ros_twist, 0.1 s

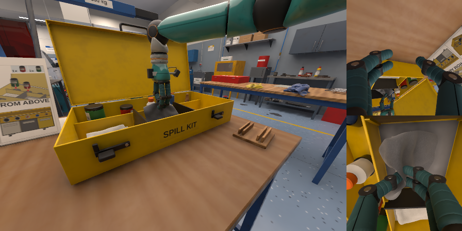R 571 -266 946, -1 0 -100, -100 1 1, 0, tips 0 -10 145, 12 5 146, -12 4 146. L 443 218 1036, 36 -22 -91, 88 42 25, 40, tips 0 29 146, 12 -28 147, -12 -28 146. Base. Head -35 22. Camera 184 -53 1078, 76 -53 -38, -57 -82 0

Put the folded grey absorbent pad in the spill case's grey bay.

right_twist: {linear: {x: 0.029, y: 0.001, z: -0.066}, angular: {x: 0.00, y: 0.00, z: 0.00}}
right_gripper: {position: 0.000}
right_thumb: {thumb_x: 0.000, thumb_y: 0.000, thumb_z: 0.000}
right_index: {index_x: 0.000, index_y: 0.000, index_z: 0.000}
right_middle: {middle_x: 0.000, middle_y: 0.000, middle_z: 0.000}
left_twist: {linear: {x: 0.000, y: 0.000, z: 0.000}, angular: {x: 0.00, y: 0.00, z: 0.00}}
left_gripper: {position: 0.041}
left_thumb: {thumb_x: 0.000, thumb_y: 0.000, thumb_z: 0.000}
left_index: {index_x: 0.000, index_y: 0.000, index_z: 0.000}
left_middle: {middle_x: 0.000, middle_y: 0.000, middle_z: 0.000}
cmd_vel: {linear: {x: 0.000, y: 0.000}, angular: {z: 0.00}}
head: {pan: 0.00, tilt: 0.00}
